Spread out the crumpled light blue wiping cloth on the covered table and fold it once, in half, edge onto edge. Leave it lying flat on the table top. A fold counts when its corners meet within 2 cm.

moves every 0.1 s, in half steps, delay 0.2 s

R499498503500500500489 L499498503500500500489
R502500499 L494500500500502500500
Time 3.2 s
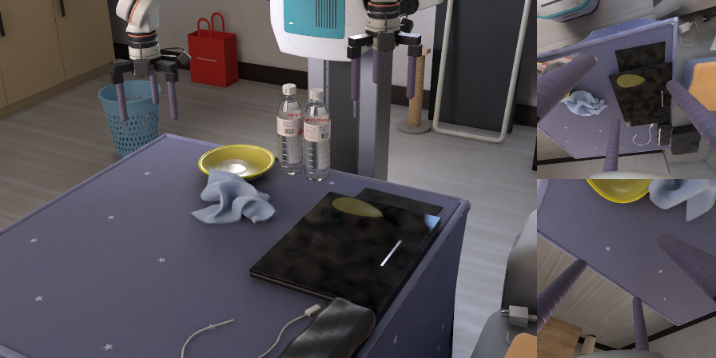C528 R429654632500600500585500448116e421566728 L556635603500600500586500448116e642567653

R508506493500504500478 L485506494500506500478
R515514482497508499500 L472514486500512500500
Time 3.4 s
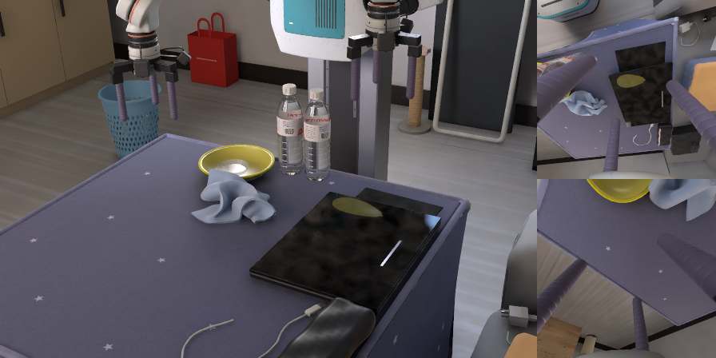C528 R429654632500600500585500448116e422566728 L556635603500600500585500448115e642567653

R522522471497510499489 L455524475500518500489
R529530460497514497500 L440534468498526501500
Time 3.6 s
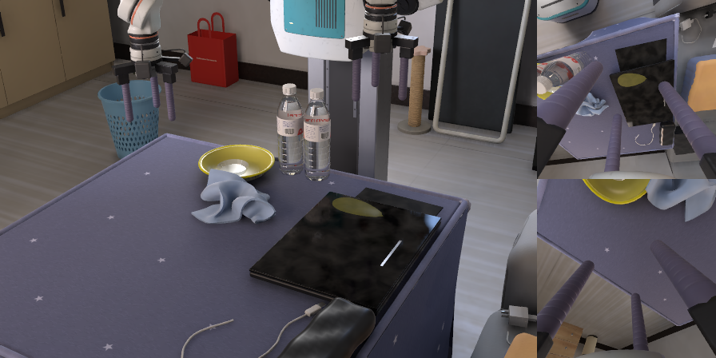C528 R431655630500600500584500446094e422567726 L554637602500600500584500445094e640567652

R535534454497518497489 L429540461498530501490e427508453
R538536451497518497500 L426542458498532501500e420516452
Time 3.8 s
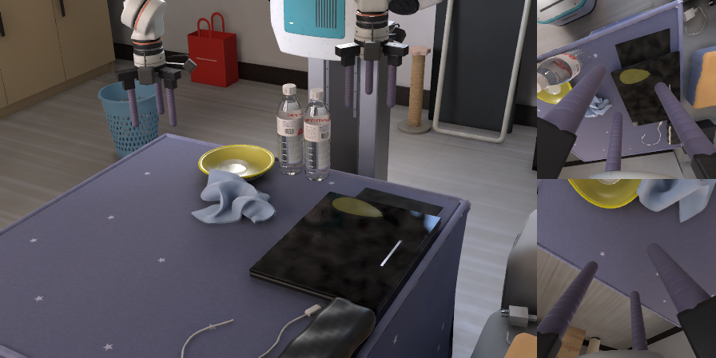C528 R433658626501600499582499443084e424569723 L549640599500600501579500439083e635565649

R539536448495518498489 L424544458498532501489e417518455
R538536451495518498500 L424542458499532503500e416524459
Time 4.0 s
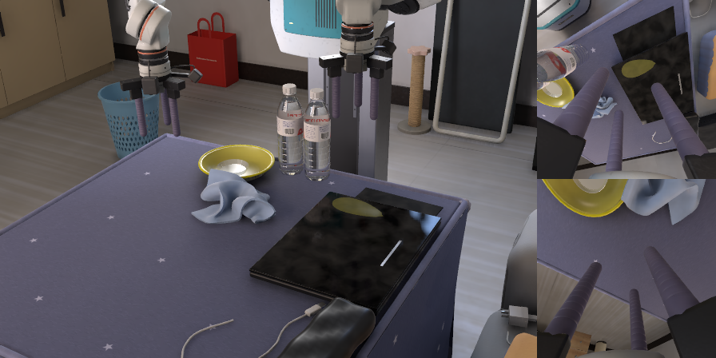C528 R437662621502600498577497437073e426573719 L540645594501600501571500430073e627566644

R538536451495518498489 L424542458499532503489e415530462
R538538451495520498500 L424542458499532503500e414536464
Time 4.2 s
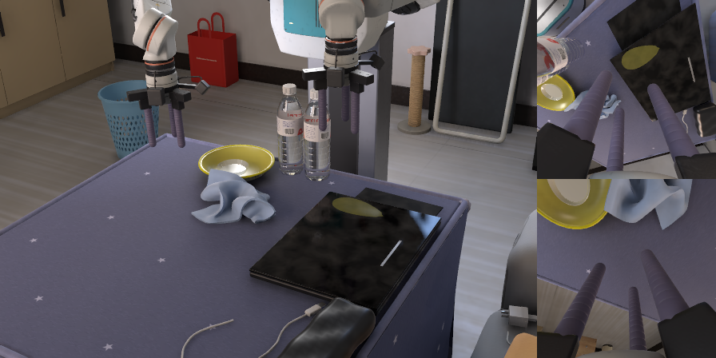C528 R443667613503600497571495430062e432579711 L530651588501600501559500420062e613569637

R537536449495520498489 L424542457496534501489e411540469
R538536451496518499500 L424544457496532501500e409546474
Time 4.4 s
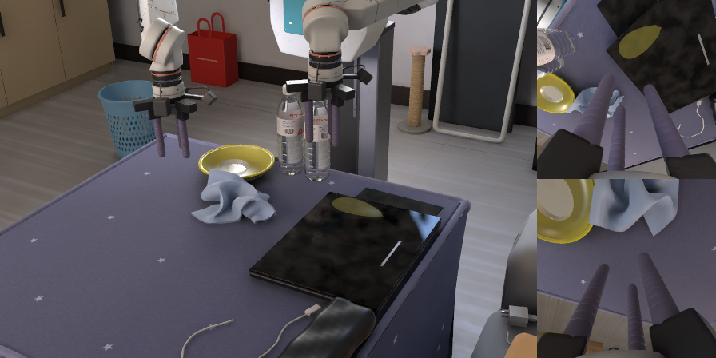C528 R446671609504600496567494426051e434581708 L524655585501600501552501414051e609570635

R538536451496518499500 L422542457499532503500
R535532454495516498500 L429538461499530503500
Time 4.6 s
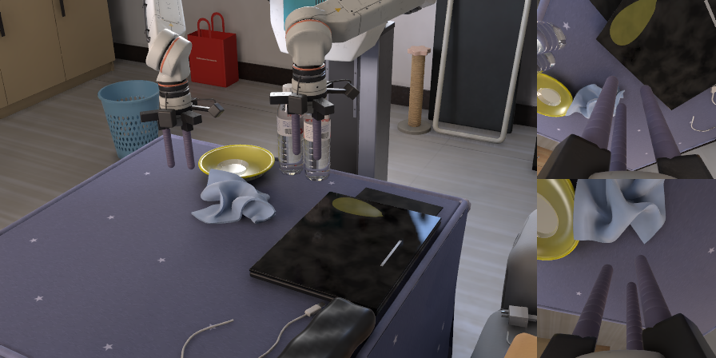C528 R450675603505600494562493422040e439586704 L515660580501600501540500409040e599574632

R531530460497514497500 L438534467496526501500
R524522471497512499500 L453526474496520501500
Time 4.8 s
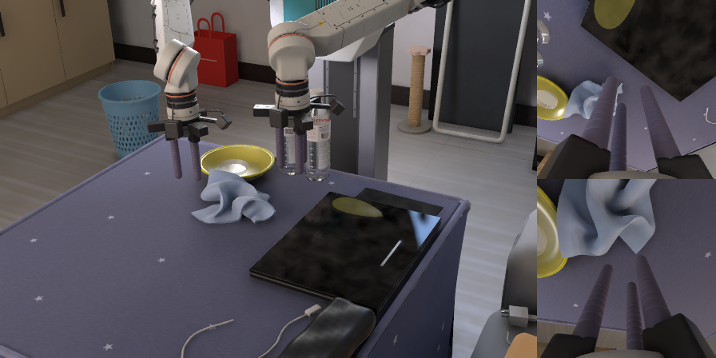C528 R455680596505600493555491417040e448594697 L505666574501600502527501404040e584582629

R517512481496508499500 L468514481496514501500
R508504493496504501500 L484504491496508501500
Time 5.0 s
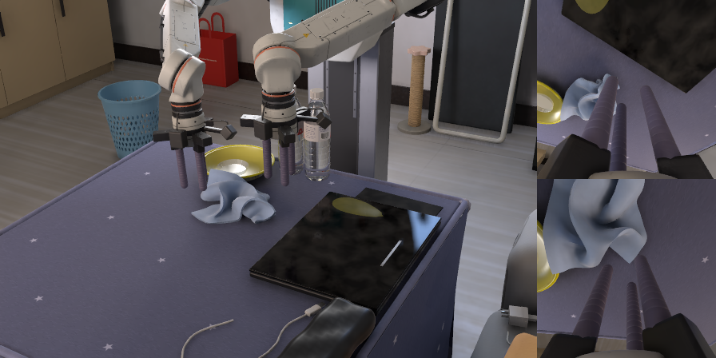C528 R457683593506600493552491415040e452597695 L501669571501600501520501402040e580584629

R503500501498502501500
hold
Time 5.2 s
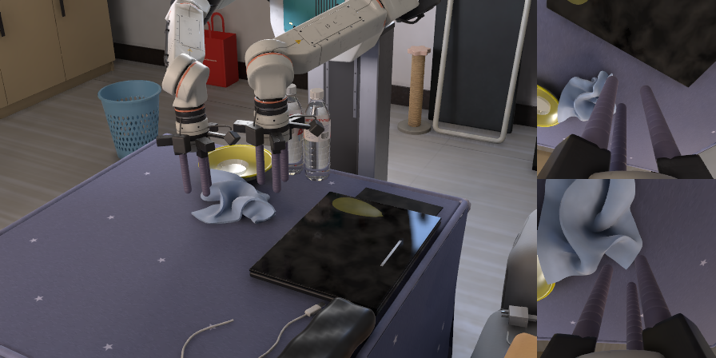C528 R459684590505599491549490414040e455601694 L498670569501600501516500401040e575587629

hold
L499498503
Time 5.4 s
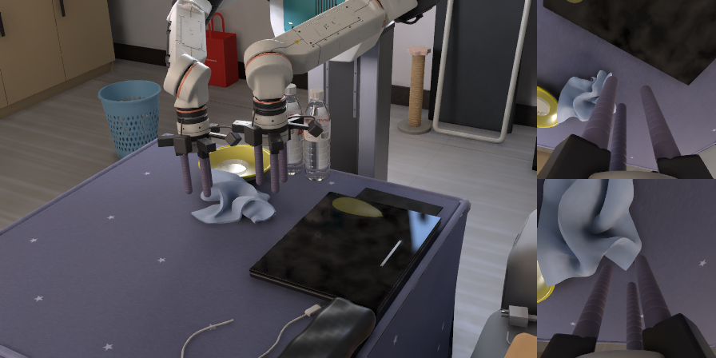C528 R459684590505599491549490413040e456601693 L498670569500600500515500401040e574587629

hold
R500496506
R499496509 L499496504
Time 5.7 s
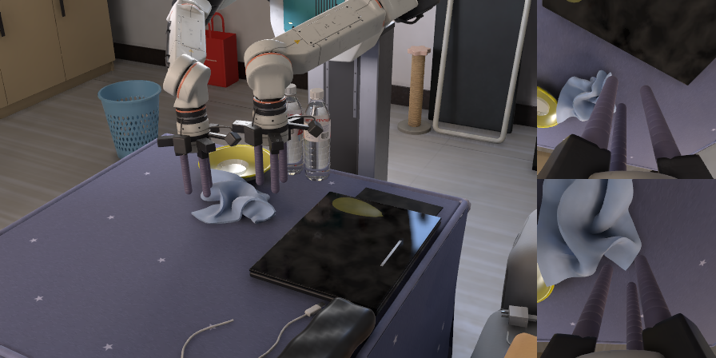C528 R459684590505599491549490413040e456601693 L498671569500600500515500401040e574587629

R499496509
L499496504
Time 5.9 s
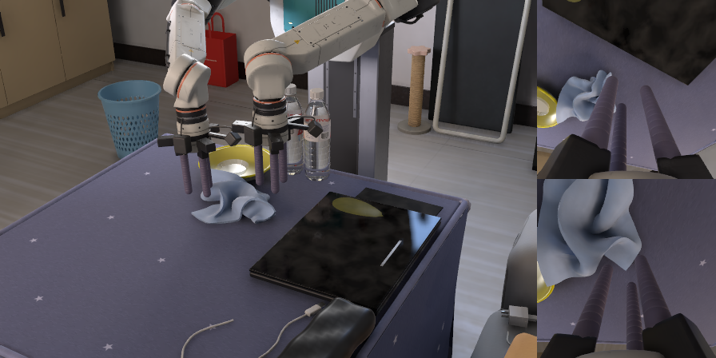C528 R459684590505599491549490413040e456601694 L498671569500600500515500401040e574587629

hold
hold
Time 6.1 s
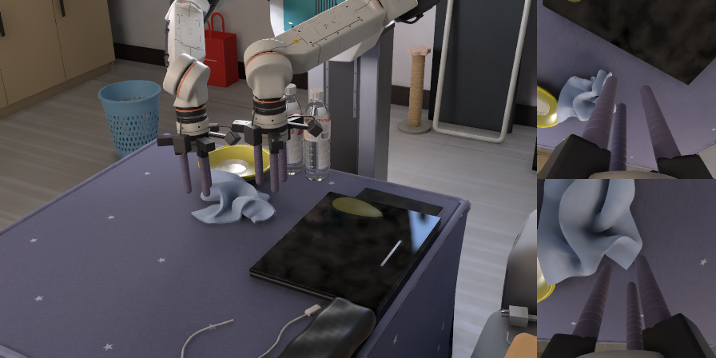C528 R459684591505599491549489413040e455600694 L497670569500600500515500401040e574587629

R501518508503500501500
R501540510
R503556509503500501500
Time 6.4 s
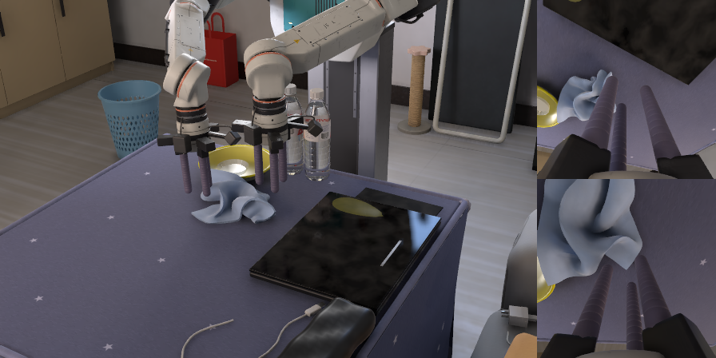C528 R459684591505599491549490413040e456602693 L497670569500600500515500401040e574587629

R501556508503500503500
R503544509
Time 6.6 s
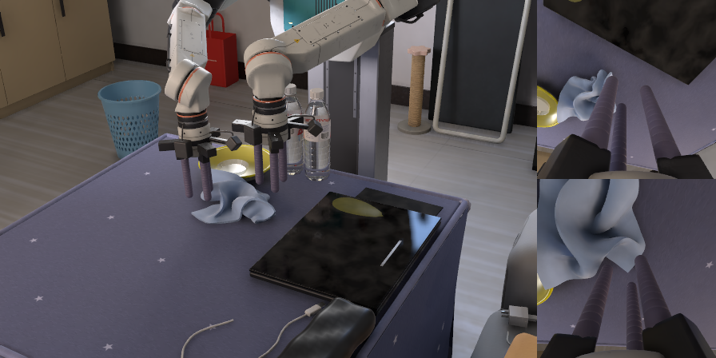C528 R459688591505600492549491413040e456604693 L497670569500600500515500401040e574587629

R501524508
R500508506
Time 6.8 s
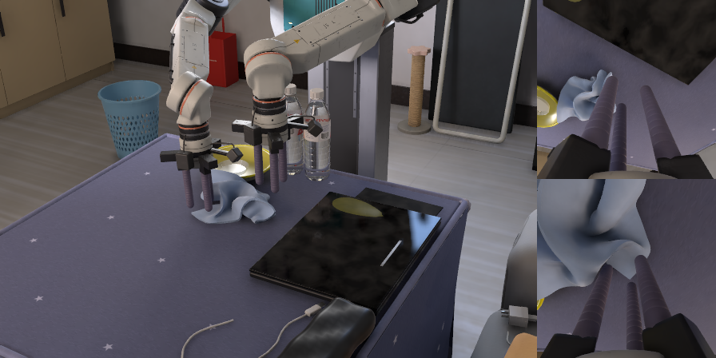C528 R459695592504600494549493413040e459609692 L497670569500600500515500401040e574587629

hold
hold
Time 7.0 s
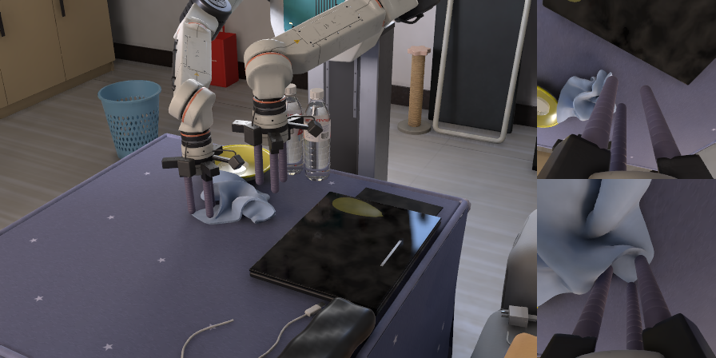C528 R459697592503600494549493413040e460610692 L498670569500600500515500401040e574587629

R500508513503500501500
R501508521508500504500
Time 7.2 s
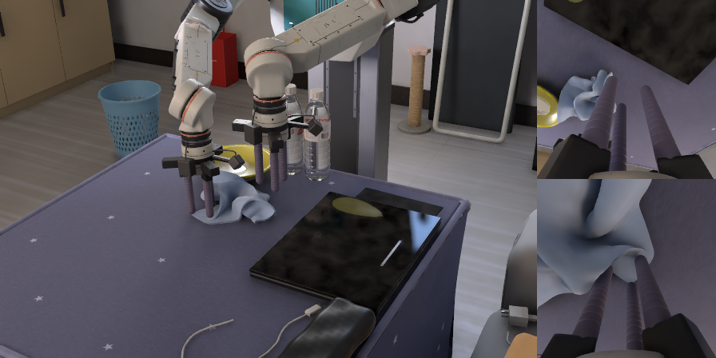C528 R459698592503600494549493413040e461611692 L498670570500600500515499401040e574587629

R503508527508500506500
R505508526508500504492
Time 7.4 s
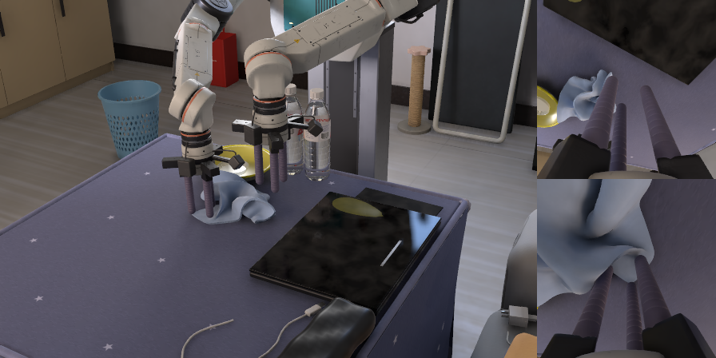C528 R459698592503600494549494413039e461611692 L497670569500600500515500401040e574587629

R503508520505500502500
L501496502
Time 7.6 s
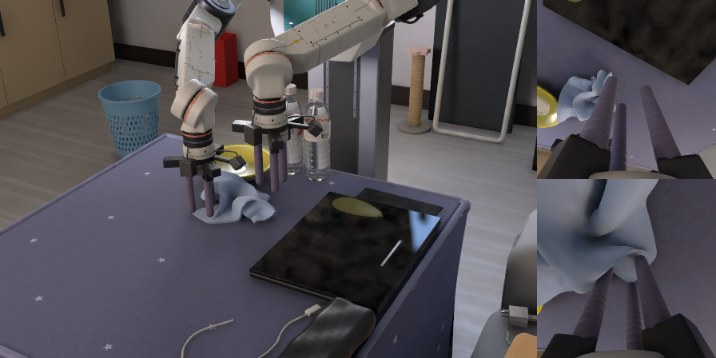C528 R459698594501600498549498413039e462610692 L497670569500600500515500401040e574587629

hold
R499508509500498500490
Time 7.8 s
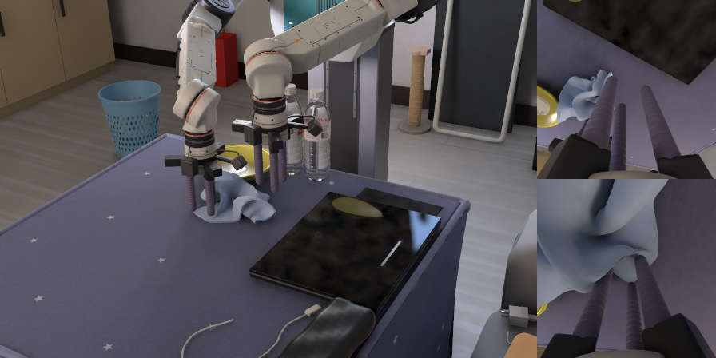C528 R460698595500600499549499413039e462610692 L497670570500600500515500401040e574587629

R499508509502498499490
R498506507502500499490
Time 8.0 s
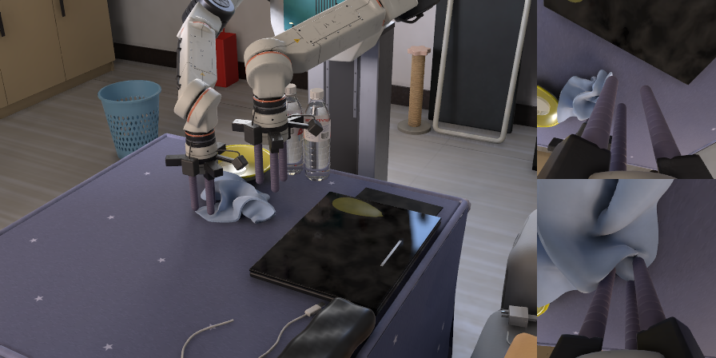C528 R460698595500600499549500413027e461610692 L498670569500600500515500401040e574587629

hold
hold
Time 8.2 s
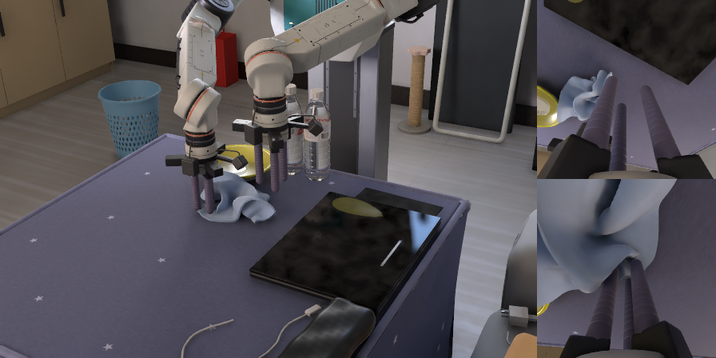C528 R460698595500600500550500413023e462611692 L498670569500600500515500401040e574587629

hold
R501508508500500500493
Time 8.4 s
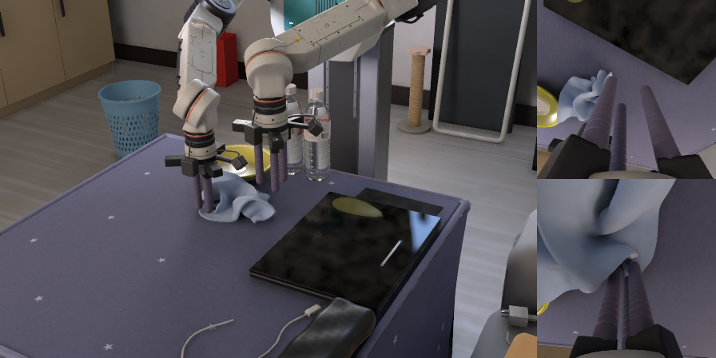C528 R460698595500600500549500413014e463611691 L498670569500600500515500401040e574587629

R499508509500500500493
R499506509500500500495
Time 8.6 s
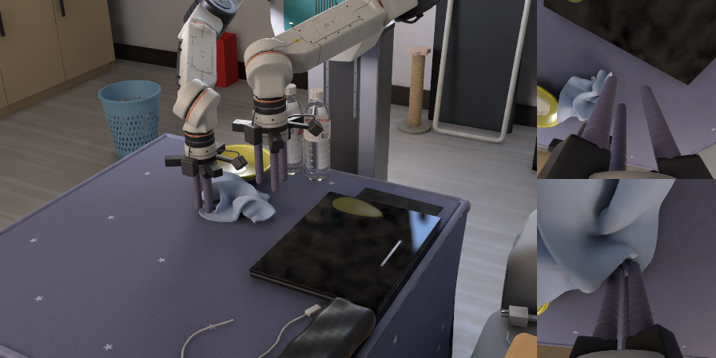C528 R460698595500600500550500413010e463611691 L498670569500600500515500401040e574587629

R501506508500500500495
R499506509500500500495
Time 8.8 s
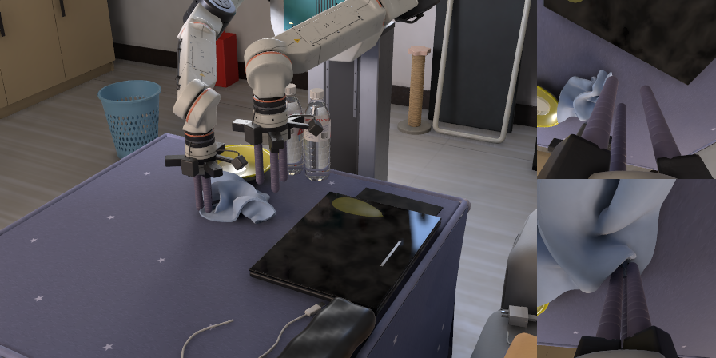C528 R460698595500600500550500413009e462611692 L498670569500600500515500401040e574587629

R498496511
R496482512500498500500
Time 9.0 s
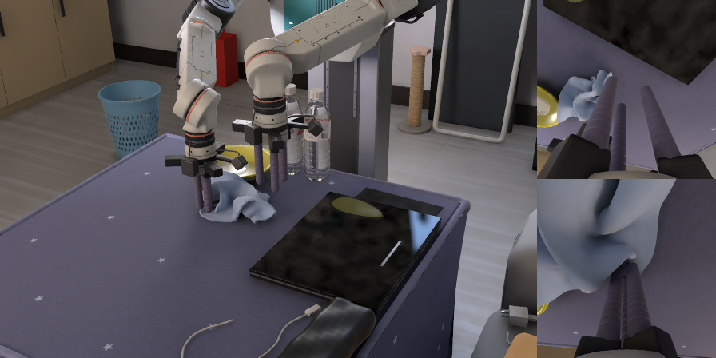C528 R460698595500600500550500413009e462610692 L498670569500600500515500401040e574587629

R490456514500494500500
R486434520500490500500
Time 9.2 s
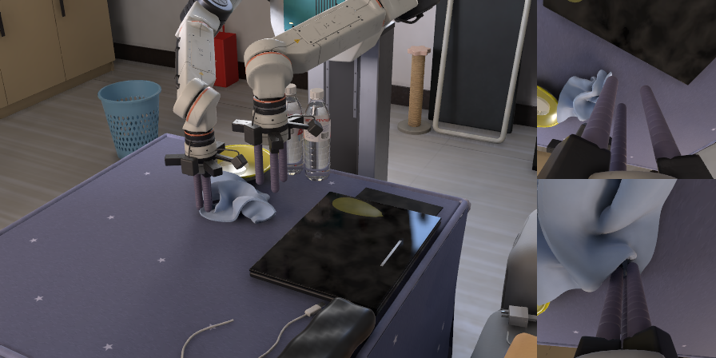C528 R459697596500600500550500413009e459608692 L497670569500600500515500401040e574587629

R472432529500486500500
R459448540502480499500
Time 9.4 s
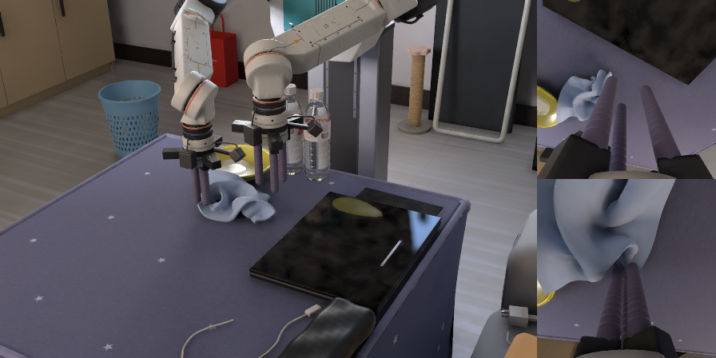C528 R458692597500600499552500415009e457605693 L497670569500600500515500401040e574587629

R450470545502478499500e452462525
R450490545502478499500
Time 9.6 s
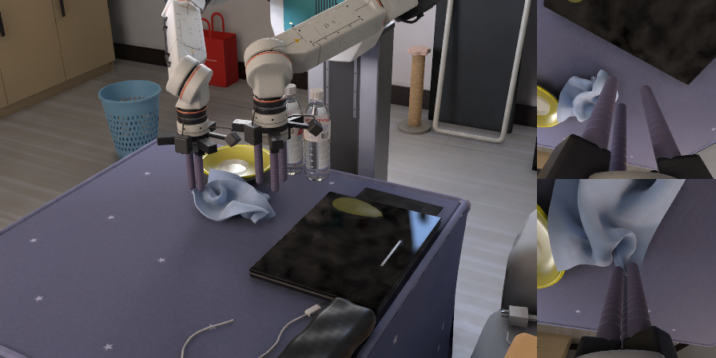C528 R453684601500600499560500420009e448595697 L498670569500600500515500401040e574587629

R461500535502482499500
R474502524502488499500
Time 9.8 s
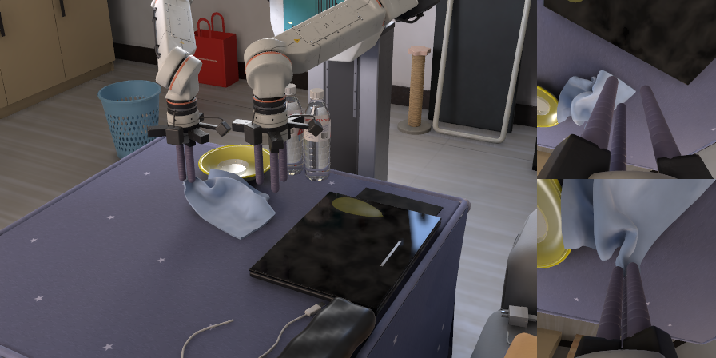C528 R449683605500600499564500424009e445592699 L497670569500600500515500401040e574587629

R487500513500494500500
hold
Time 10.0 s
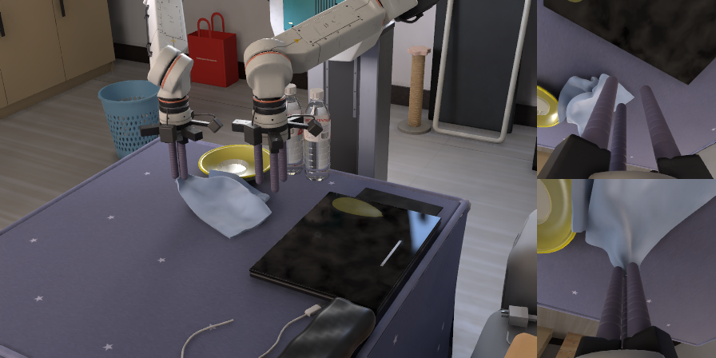C528 R445683608500600500570500428009e439590703 L497670569500600500515500401040e574587629

hold
hold
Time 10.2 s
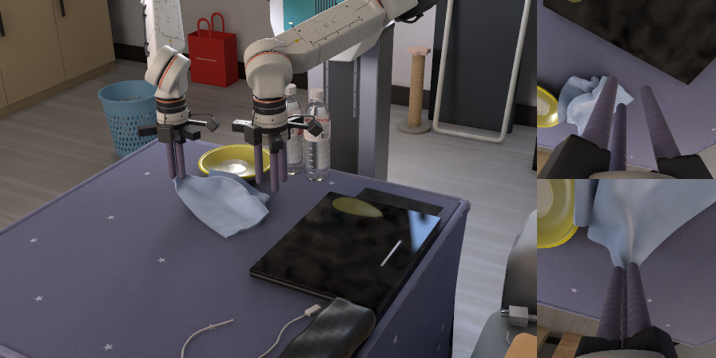C528 R444683608500600500570500429009e439589703 L497670569500600500515500401040e574587629

hold
hold
R501500502
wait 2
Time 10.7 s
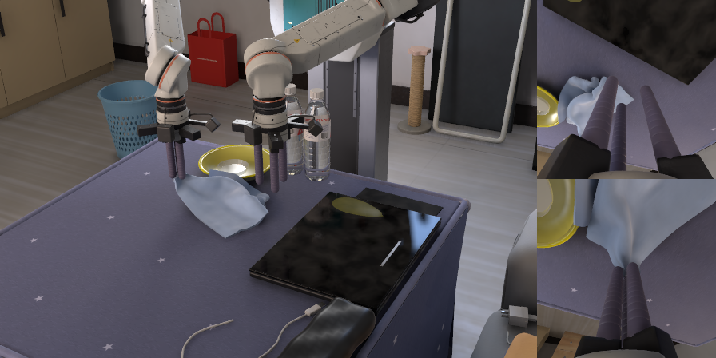C528 R444683608500600500570500429009e439590703 L497670569500600500515500401040e574586629

hold
R499502503 L485510505500506500500
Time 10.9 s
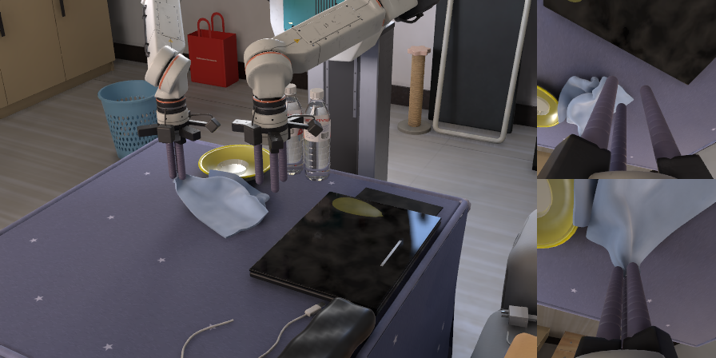C528 R445683608500600500570500429009e439590703 L497670569500600500515500401040e574586629

R499506503 L466524505500510500500e458536502
R499512503 L448538508500516500500e436550503
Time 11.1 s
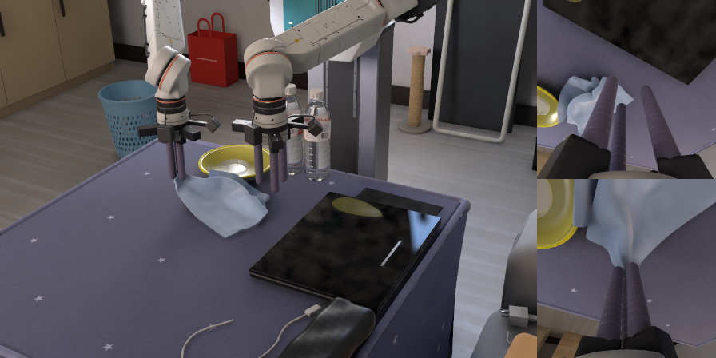C528 R445683608500600500570500429009e439590703 L497670569500600500515500401040e574586629

R501516502 L435548508500520500500e419560511
R501518502 L427552508500524500500e409566523
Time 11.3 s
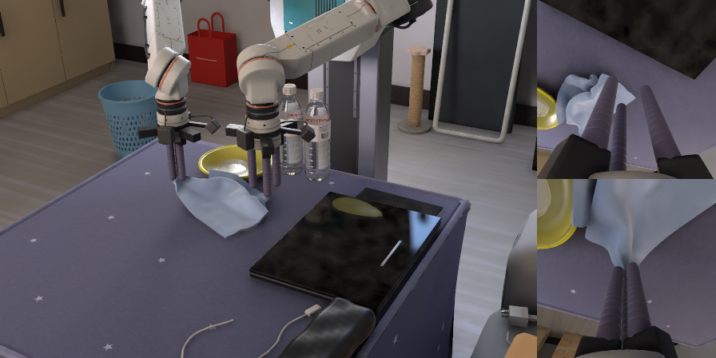C528 R444684608500600500570500429009e439590703 L493674570500600500510500401040e571589629

R501516502 L429554510498524501500
R501512504 L443556511498518501500
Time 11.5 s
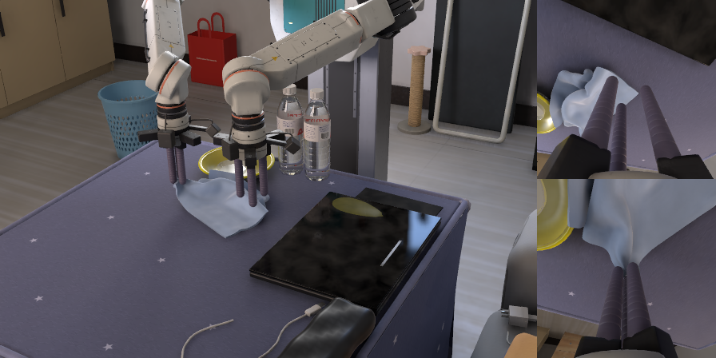C528 R445687608500600500570500429009e439592702 L485680570501600501502501400040e563595630

R501506504 L458558513498512501500
R501502504 L475552513
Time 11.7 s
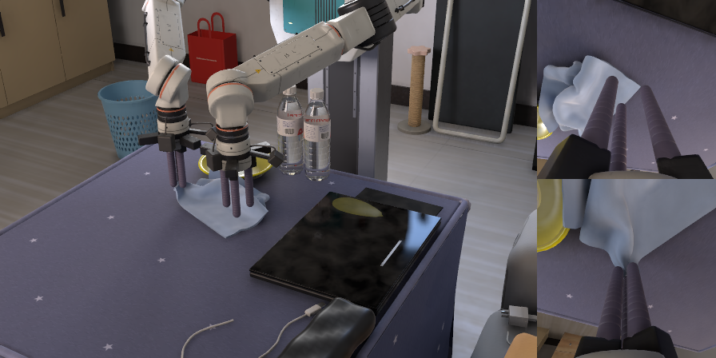C528 R444689608500600500570500429009e439593702 L477686571501600501493501400040e553602633

L491542510
L500528506
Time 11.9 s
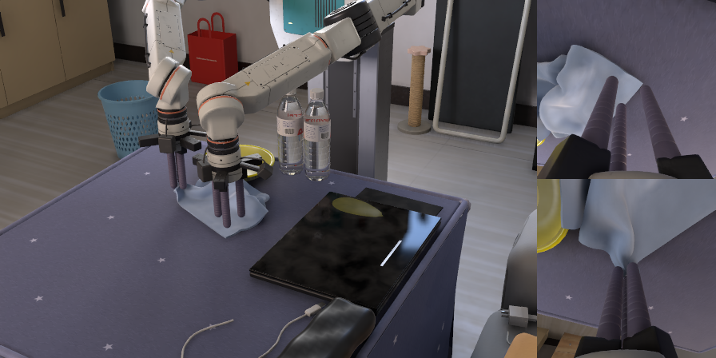C528 R444689608500600500570500429009e439593702 L473694573501600501489501401040e544610638

L501516504498500501494
R501498502 L502508506
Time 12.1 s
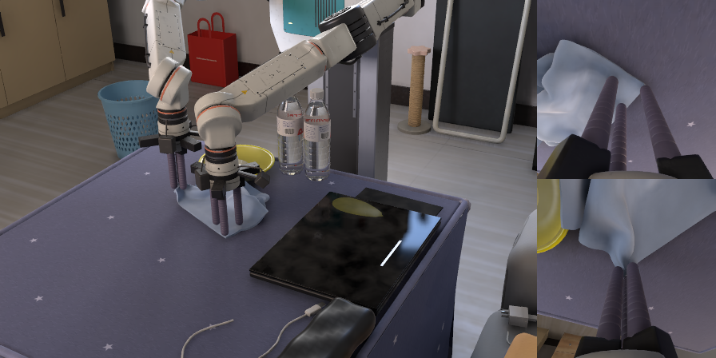C528 R445690608500600500570500429009e439594702 L472697573501600501489501401040e543611638

L500508506500500500490
L500508506500500500490
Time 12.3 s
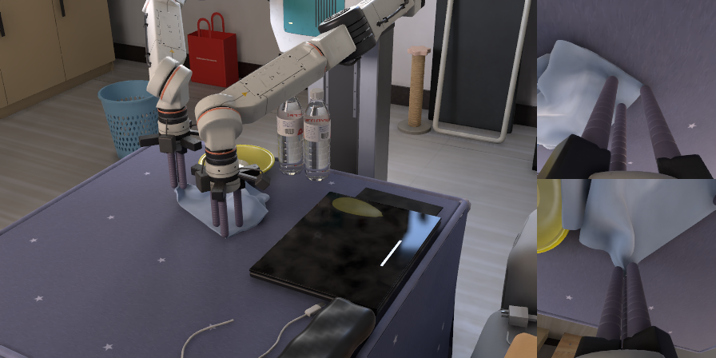C528 R445689608500600500570500429009e439593702 L472698573500600500489500401038e543612639

L501508508500500500490
L501508508498500501490
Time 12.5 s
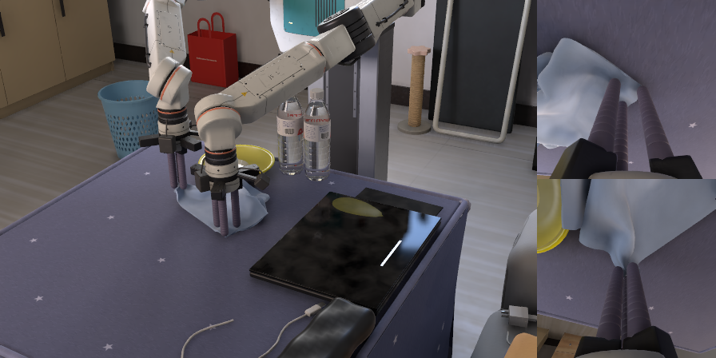C528 R445689608500600500570500429009e439594702 L471698573500600500489500401025e542612639

L501508508500500500490
L503508508499500498492
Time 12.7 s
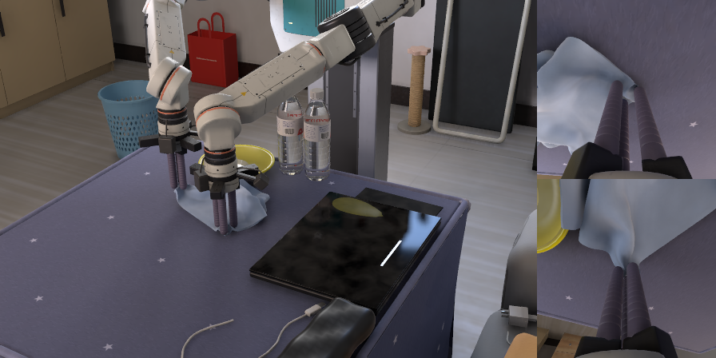C528 R445690608500600500570500429009e440594702 L471698574500600500489500401018e542612639

L503508508499500498494
L505508507500500500495
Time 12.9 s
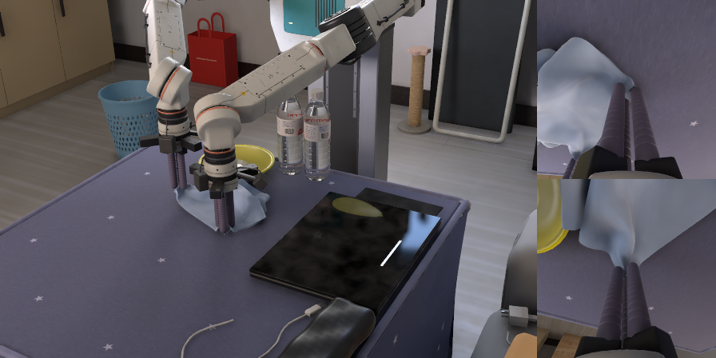C528 R445689608500600500570500429009e440594702 L471698574500600500489500401009e543611638

L505506507500500500495
R501492504500498500500 L506498506500500500495
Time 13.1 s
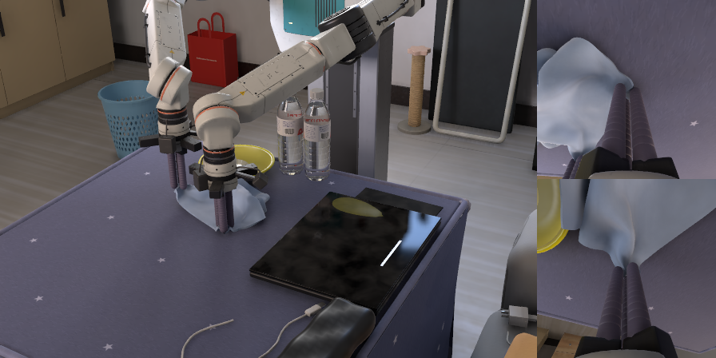C528 R445689608500600500570500429009e440594702 L471698574500600500489500401009e543611638

R502484506 L510484509502498499500
R503472509500496500500 L515458514502496499500
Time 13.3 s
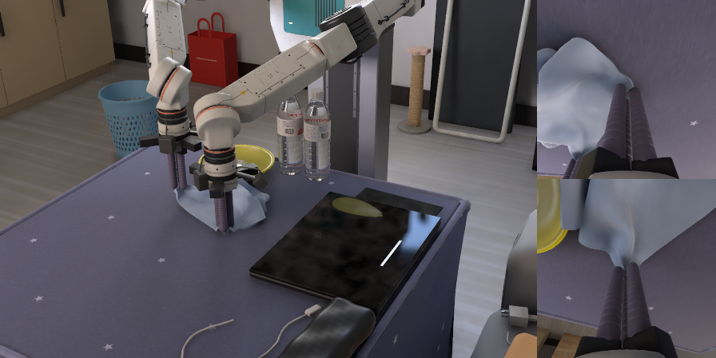C528 R445689608500600500570500429009e439594702 L471698574500600500489499401009e543611638

R506464511500494500500 L519434517500494500500
R506458513500494500500 L520424516500492500500e537456485
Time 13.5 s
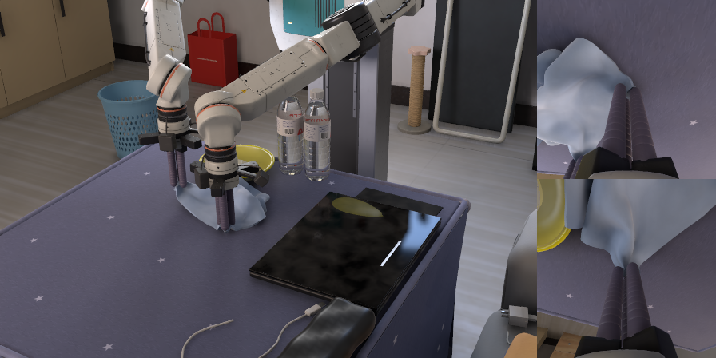C528 R445688609500600500571500430009e439593702 L472696575500600500490500400009e545609637

R506462513500494500500 L518430515500492500500
R505472509500494500500 L514448510
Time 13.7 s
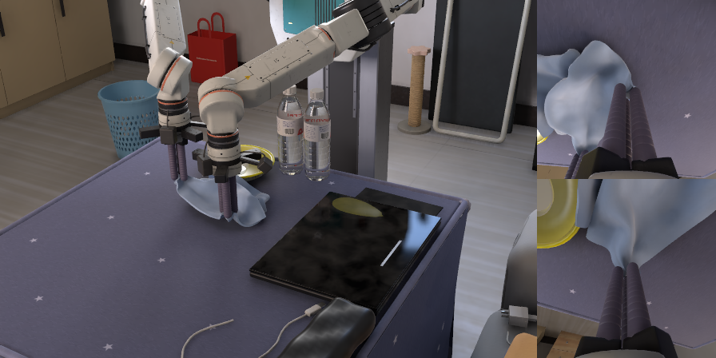C528 R445683609500600500573500431009e438590703 L474688576500600499493499400009e551602634

R503484508 L509466507502498499500
R501490504 L504484505
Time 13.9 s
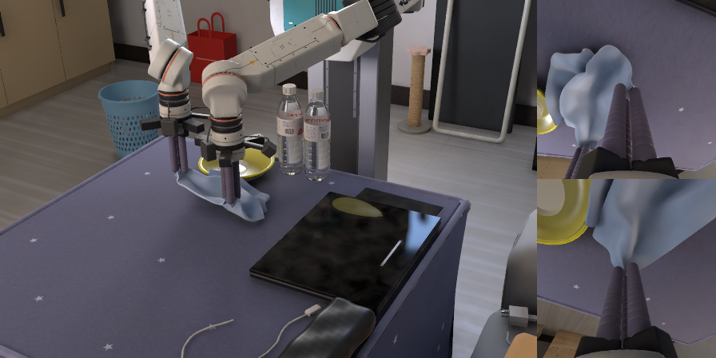C528 R446680610500600499574500433009e437587705 L476681578499600499495499400009e555597633

hold
R501498502
